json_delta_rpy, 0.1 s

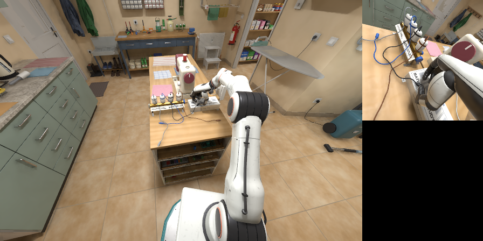R 782 150 73, 0 1 -100, 48 88 0, 10, tips 24 44 155, 25 90 157, 9 61 105, -14 57 94, -30 55 84. Camera 21 169 686, 67 10 -74, 16 -99 0

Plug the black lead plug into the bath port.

{"arm": {"position": {"x": 0.0, "y": 0.0, "z": -3.1}}}
